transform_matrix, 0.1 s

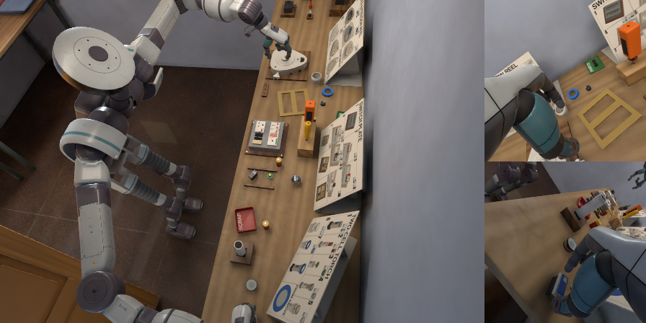R 700 -624 45, 28 8 -96, -27 96 0, 31, tips 22 22 153, 22 93 154, 9 54 91. L 640 501 255, 0 0 -100, -100 -1 0, 41, tips 21 -16 153, 21 -101 154, 9 -54 92. Base. Camera 845 -699 1335, -21 48 -85, 97 19 -13
right matrix: -0.920 -0.269 0.284 0.700 -0.257 0.963 0.079 -0.624 -0.295 0.000 -0.956 0.045; gripper: 0.031; thumb: 0.022 0.022 0.153; index: 0.022 0.093 0.154; middle: 0.009 0.054 0.091
left matrix: 0.014 -1.000 0.000 0.640 -1.000 -0.014 0.001 0.501 -0.001 0.000 -1.000 0.255; gripper: 0.041; thumb: 0.021 -0.016 0.153; index: 0.021 -0.101 0.154; middle: 0.009 -0.054 0.092
base: 0.000 0.000 0.000

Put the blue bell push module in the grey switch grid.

right matrix: -0.920 -0.268 0.286 0.700 -0.257 0.963 0.076 -0.624 -0.296 -0.004 -0.955 0.037; gripper: 0.029; thumb: 0.021 0.023 0.153; index: 0.022 0.094 0.154; middle: 0.008 0.054 0.093
left matrix: 0.014 -1.000 0.000 0.640 -1.000 -0.014 0.000 0.501 0.000 0.000 -1.000 0.255; middle: 0.009 -0.055 0.092
